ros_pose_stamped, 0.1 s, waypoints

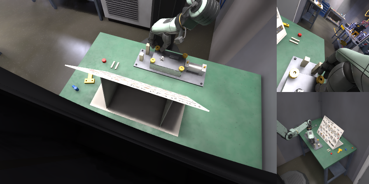R 506 68 901, 0 -2 -100, -34 -94 2, 24, tips 19 35 149, 31 78 150, 8 78 150, -14 48 79. Base. Camera 978 136 1405, -37 -14 -92, -33 94 -1
pose: {position: {x: 0.5055, y: 0.0680, z: 0.9007}, orientation: {x: 0.985, y: -0.174, z: 0.000, w: 0.011}}
gripper: {position: 0.0242}
thumb: {thumb_x: 0.0194, thumb_y: 0.0347, thumb_z: 0.1488}
index: {index_x: 0.0312, index_y: 0.0779, index_z: 0.1503}
middle: {middle_x: 0.0077, middle_y: 0.0780, middle_z: 0.1495}
ring: {ring_x: -0.0137, ring_y: 0.0485, ring_z: 0.0790}
base: {forward: 0.0000, left: 0.0000, turn_left: 0.000}

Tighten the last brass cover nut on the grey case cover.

pose: {position: {x: 0.5052, y: 0.0670, z: 0.9042}, orientation: {x: 0.996, y: -0.088, z: 0.000, w: 0.011}}
gripper: {position: 0.0241}
thumb: {thumb_x: 0.0196, thumb_y: 0.0342, thumb_z: 0.1490}
index: {index_x: 0.0312, index_y: 0.0782, index_z: 0.1503}
middle: {middle_x: 0.0076, middle_y: 0.0774, middle_z: 0.1495}
ring: {ring_x: -0.0137, ring_y: 0.0487, ring_z: 0.0795}
base: {forward: -0.0008, left: 0.0000, turn_left: 0.000}
